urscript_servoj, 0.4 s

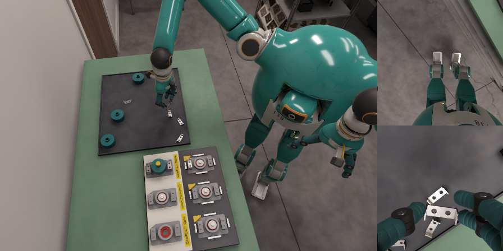R joints 36 129 -51 126 -68 54 13, 268 -480 96, -1 -1 -100, -100 -2 1, 30, tips 0 -24 145, 12 22 146, -12 26 146. L joints 109 52 -52 109 -66 110 -2, 363 85 307, 0 0 -100, 0 -100 0, 126, tips 0 75 145, 12 -74 147, -12 -74 147. Torso joints 470. Base. Camera 779 -90 916, -47 -26 -85, -49 87 1
servoj([0.6225, 2.2481, -0.8845, 2.1920, -1.1946, 0.9424, 0.2307]) # right
rq_move(194) # right
set_thumb([0.000, -0.024, 0.145]) # right
set_index([0.012, 0.022, 0.146]) # right
set_middle([-0.012, 0.026, 0.146]) # right
servoj([1.8940, 0.9018, -0.9138, 1.8999, -1.1587, 1.9143, -0.0383]) # left
rq_move(0) # left
set_thumb([0.000, 0.075, 0.145]) # left
set_index([0.012, -0.074, 0.147]) # left
set_middle([-0.012, -0.074, 0.147]) # left
set_torso([0.470])
set_base([0.000, 0.000, 0.0000])

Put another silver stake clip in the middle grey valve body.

servoj([0.6610, 1.8341, -0.5589, 2.1420, -1.4175, 1.3392, 0.3794]) # right
rq_move(200) # right
set_thumb([0.000, -0.022, 0.145]) # right
set_middle([-0.012, 0.023, 0.146]) # right
